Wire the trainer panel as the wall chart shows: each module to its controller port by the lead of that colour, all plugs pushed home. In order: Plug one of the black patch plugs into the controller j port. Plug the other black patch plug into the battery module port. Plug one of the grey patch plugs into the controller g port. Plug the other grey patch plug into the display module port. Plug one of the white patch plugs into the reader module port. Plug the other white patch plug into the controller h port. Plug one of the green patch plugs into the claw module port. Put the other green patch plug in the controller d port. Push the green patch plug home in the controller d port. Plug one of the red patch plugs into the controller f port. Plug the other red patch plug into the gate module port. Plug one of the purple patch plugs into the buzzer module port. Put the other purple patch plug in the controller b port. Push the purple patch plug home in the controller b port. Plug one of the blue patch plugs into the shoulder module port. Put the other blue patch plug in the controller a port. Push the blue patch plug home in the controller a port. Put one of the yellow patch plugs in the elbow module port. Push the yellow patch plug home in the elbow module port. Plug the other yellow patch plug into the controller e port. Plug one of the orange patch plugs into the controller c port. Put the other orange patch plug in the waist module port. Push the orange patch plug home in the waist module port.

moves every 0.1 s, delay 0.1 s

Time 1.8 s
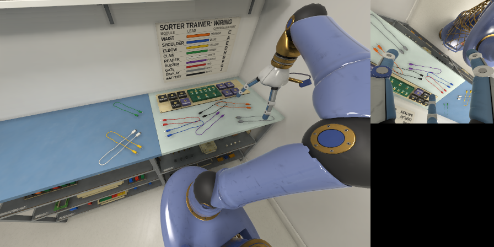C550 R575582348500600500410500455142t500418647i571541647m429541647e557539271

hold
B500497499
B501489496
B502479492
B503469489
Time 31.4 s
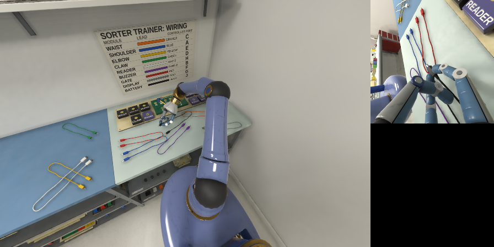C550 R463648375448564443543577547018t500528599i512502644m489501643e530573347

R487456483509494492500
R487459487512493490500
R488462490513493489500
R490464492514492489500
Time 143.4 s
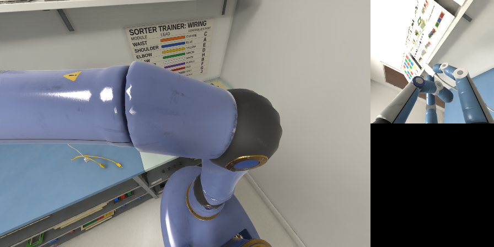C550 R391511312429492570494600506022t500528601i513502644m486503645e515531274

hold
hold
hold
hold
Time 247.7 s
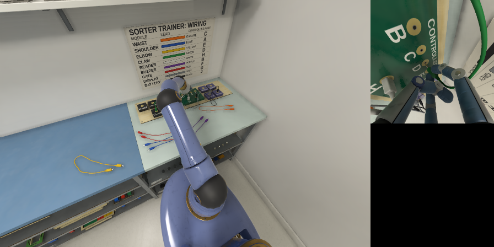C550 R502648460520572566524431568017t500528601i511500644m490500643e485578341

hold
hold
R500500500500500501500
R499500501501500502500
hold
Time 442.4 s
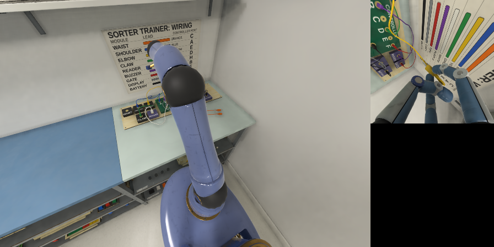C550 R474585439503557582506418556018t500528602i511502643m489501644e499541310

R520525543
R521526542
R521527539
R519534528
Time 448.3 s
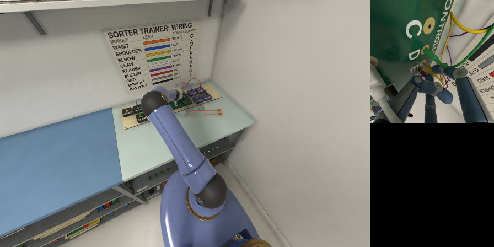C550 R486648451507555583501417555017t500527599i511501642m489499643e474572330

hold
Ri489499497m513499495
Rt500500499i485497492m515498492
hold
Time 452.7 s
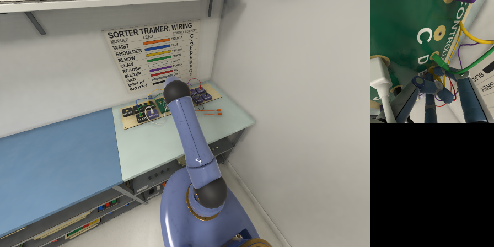C550 R486653451506573568501431573018t500528600i510506643m489499642e493567339

R501497501
R501496501
hold
hold
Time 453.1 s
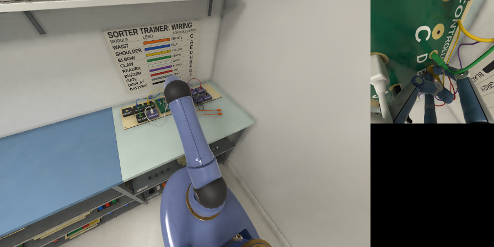C550 R486652450507573568501432574018t500528600i511504643m490497642e494567338

hold
Rt500500502i506504499m494504499
hold
Rt500500499
Rt500499497i506504499m492504501
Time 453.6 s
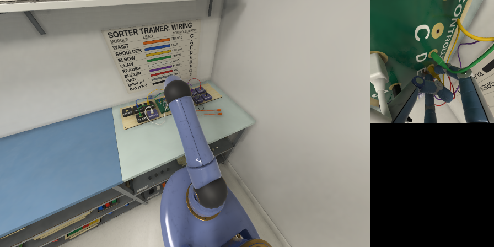C550 R486652450507573568501432573023t500528602i515506642m487499640e494567338

Ri503503502m496506504
R500500500i499501503m500506504
Ri495499502m504505503
Rt500501501i495498502m503503503
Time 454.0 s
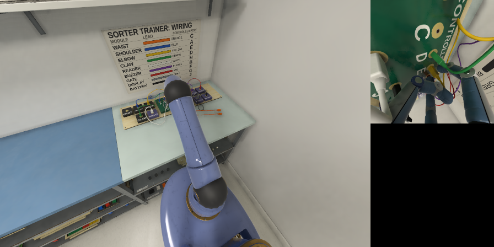C550 R486652450507573568501432573028t500527599i518509644m482505644e494566338

Ri498500502m502502502
Rt500501502
Rt500500502
Rt500500502i500500501m500501500
R500498499
R501490492
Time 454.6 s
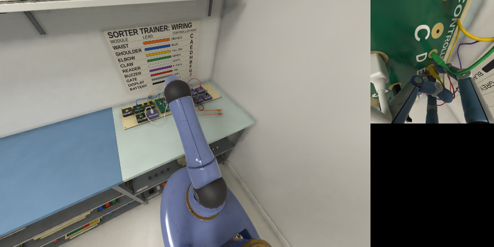C550 R486652450507573568501432573026t500528601i516509646m485508647e494566338

R502480484
R507471475499499500500e515469478
R512467470497497500500e527465476
R517471473492492500500e542470482
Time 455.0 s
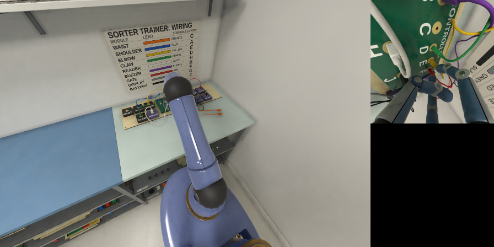C550 R488645444506573568500432573026t500528602i515509647m485509646e496559332

R517479478488488500500
R518486485486486500500
R517489488486485500500
R516491489486485499500
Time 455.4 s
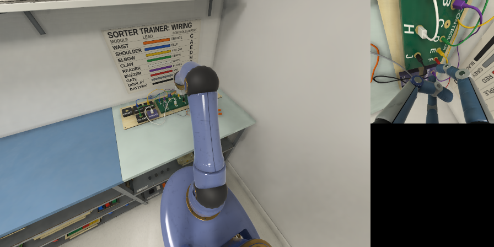C550 R494635435498582558489443581026t500528602i515509647m485509647e514549327

R515492488486485498500
R516493489486486497500
R518495490487486497500
R519496491487485497500
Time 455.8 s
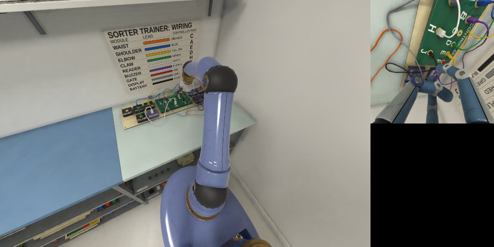C550 R501632429491591540470459586026t500528602i515509647m485509647e525550329

R519496492487485496500
R518497493488486495500
R518499493488486494500
R518499493488486493500
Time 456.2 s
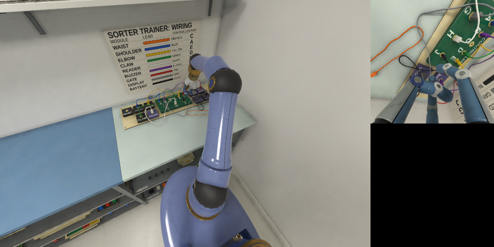C550 R508631425490597521450476583026t500528602i515509647m485509647e530555333

R517499493489486492500
R516500492489486491500
R517501492489486491500
R517500492490486491500
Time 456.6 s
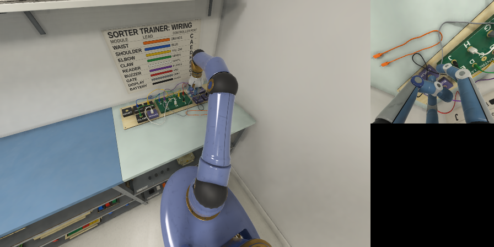C550 R516630422498600505432495573026t500528602i515509647m485509647e530560339

R518500492491486490500
R517500492492486490500
R516501492492487489500
R516503492492487489500
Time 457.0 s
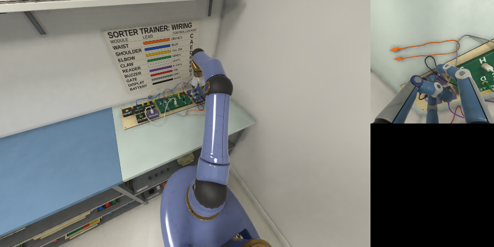C550 R524631418512599493419514557026t500528602i515509647m485509647e529564342

R516504492493486488500
R517505492494486488500
R518504492495486488500
R518505492495486488500
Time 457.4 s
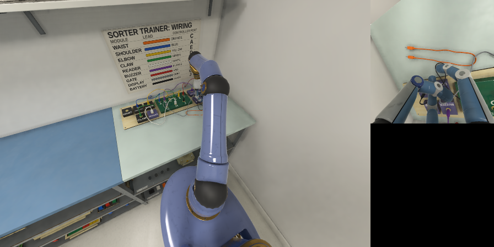C550 R531632414530595487413533538026t500528602i515509647m485509647e526565342

R517506491496486487500
R516507491497487487500
R516508492497487487500
R516510493498486487500e499492494
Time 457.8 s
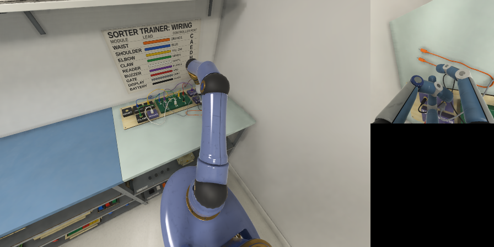C550 R539635411549587490415550518026t500528602i515509647m485509647e525561340

R515512493498486487500
R516517493499486487500
R516523494500487488500
R514527496501491492500
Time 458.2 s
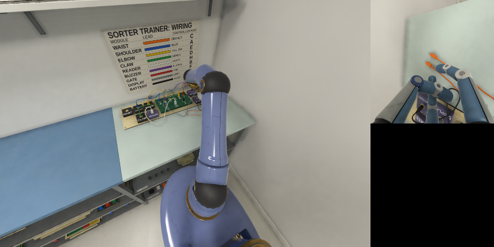C550 R546640408565576499424565500026t500528602i515509647m485509647e524558337

R509525498501496496500
R504516499
R501506499
R500500499500500500500
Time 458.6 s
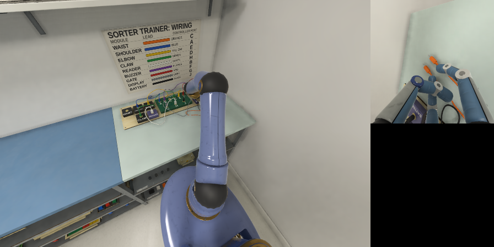C550 R551650407571570505430571494026t500528602i515509647m485509647e523560339

hold
hold
hold
R510505501500501499500
R520511502500502499500
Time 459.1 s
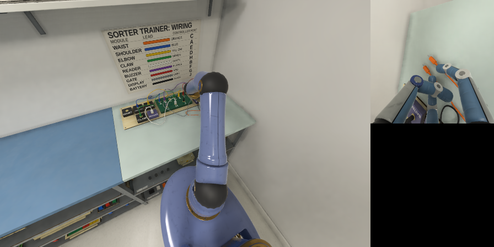C550 R551650407571570505430571494026t500528602i515509647m485509647e523560339

R524515502500502499500
R522515501500502498500
R515514501
R509512500
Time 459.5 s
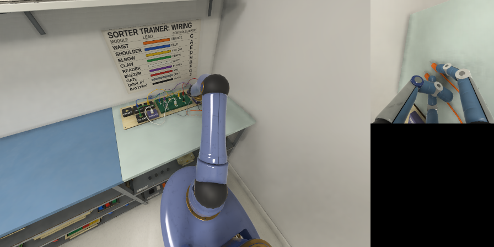C550 R559655408573569503432573496026t500528602i515509647m485509647e525564342

R504508499
R501506498
R500504499
hold
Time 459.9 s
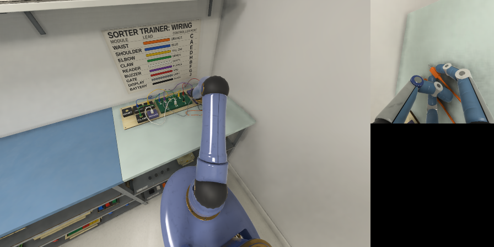C550 R562659408573568503432573497026t500528602i515508647m485508646e526566343

Ri500502500m501502501
Ri500504500m501503501
Ri500505501m501504502
Ri487495494m513495494
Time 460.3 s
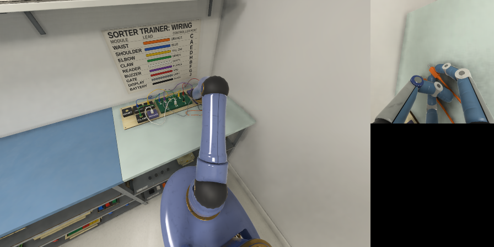C550 R562659408573568503432573497025t500528602i515507646m485507646e526566343

Ri486494493m514494493
R500501500i488494493m511495493
Ri490498495m510498495
Rm510500495
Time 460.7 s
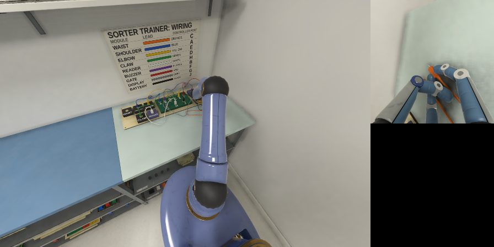C550 R562660408573568503432573497019t500528602i512504644m488504645e526566343

hold
Rt500500498
hold
hold
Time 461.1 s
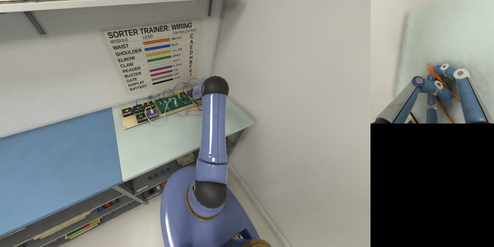C550 R562660408573568503432573497019t500528601i511504644m488504644e526566343

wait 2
Ri487494492m514495492
Rt500500501
hold
Rt500500502i487498493m513498493
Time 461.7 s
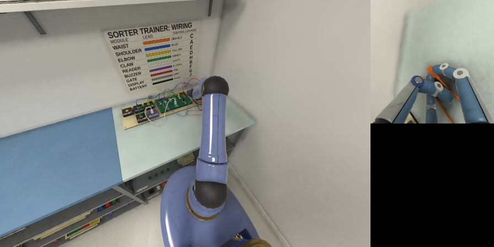C550 R562660408573568503432573497018t500528601i512502643m489501643e526566343

Rm513499494
Rt500500498
Ri487499494
hold
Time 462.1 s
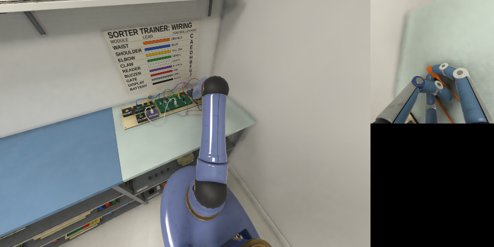C550 R562660408573568503432573497018t500528601i511501643m489501643e526566343

hold
hold
R501486500
R502470500
R504457498500501502500
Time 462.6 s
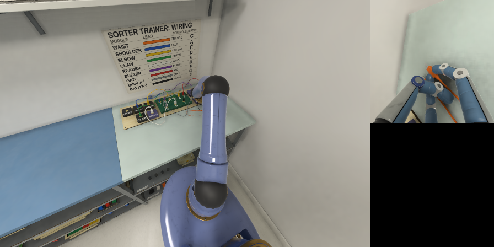C550 R562656408573568503432573497018t500528599i511502643m489501643e526565342

R505451497500502506500e511477478
R503448498500503511500e515478477
R500448498500505515500e515482479
R495453499500506517500
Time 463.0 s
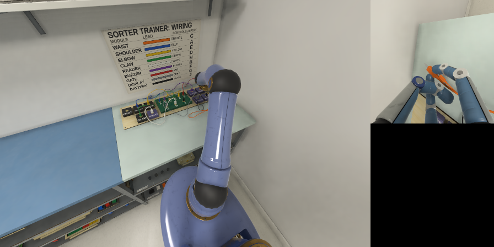C550 R563635407565576501424565499018t500528599i511501643m489501643e530555334

R491458500500506518500
R482463503500506519500
R474468506501506519500
R467476509501506519500
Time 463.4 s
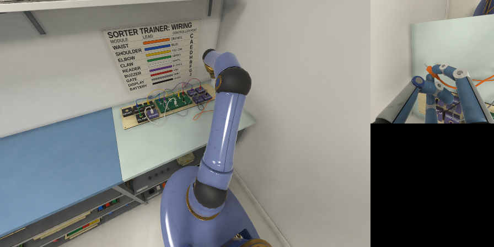C550 R557618407543590497410543506018t500528599i511501643m489501643e534551328

R464482511502506519500
R462488512502506519500
R462491512502505519500
R461494513503505519500
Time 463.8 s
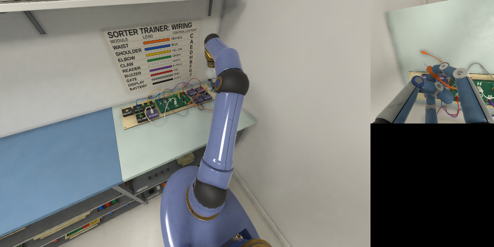C550 R541611411518598497403518515018t500528599i511501643m489501643e535554331

R461497514503506520500
R461500514504506519500
R461503514504506519500
R461503514505506519500
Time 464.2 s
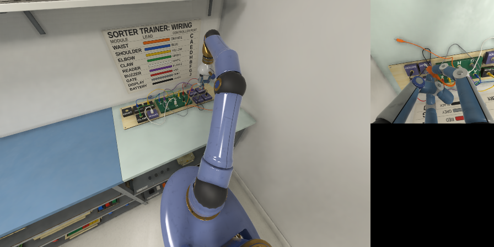C550 R524610417491600502403491523018t500528599i511501643m489501643e535558335

R461504514505506519500
R462506514506506519500
R463508514506506519500
R464508515506506519500
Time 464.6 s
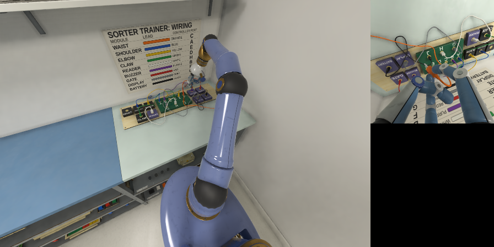C550 R508611423466594510411465529018t500528599i511501643m489501643e537559336

R465508516507506519500
R465509516507506519500
R465511517507506518500
R463516520508506517500e513513508
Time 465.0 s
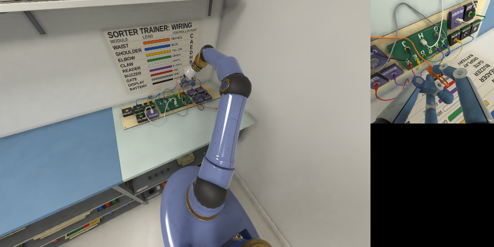C550 R492614430445581522426441531018t500528599i511501643m489501643e540560336

R462520523508505516500e510519513
R464527522506504513500
R466534520504503508500
R475538514
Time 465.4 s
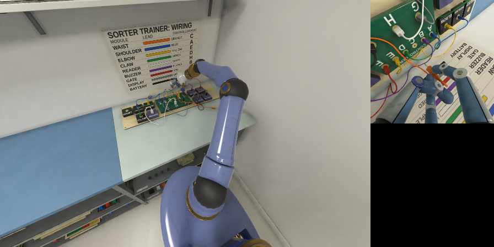C550 R477623439432566532441425529018t500528599i511501643m489501643e543567341

R484538509
R492532504
R496526502
R498519501
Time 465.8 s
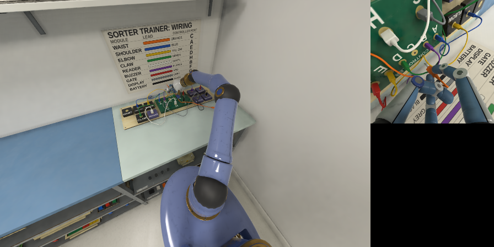C550 R471638442431565533442424529018t500528599i511501643m489501643e541576347

R498515500
R499510500
R500508500
hold
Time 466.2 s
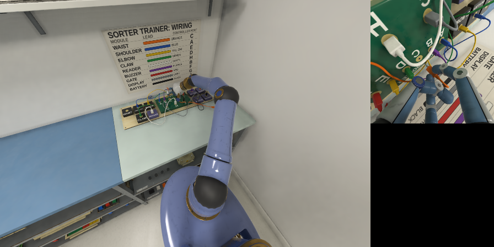C550 R470643443431565533442424529018t500528599i511501643m489501644e541579349

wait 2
Rt500500502i485497492m515497492
hold
R500500500
Rt500500501
Rt500500498
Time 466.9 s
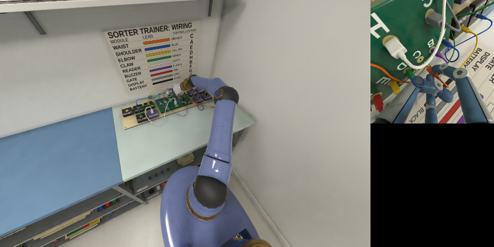C550 R470644443431565533442424529018t500528601i511501643m489501643e541580349

hold
Rt500499498
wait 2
R500503501500500501500
R499506501
R499508502501500501500
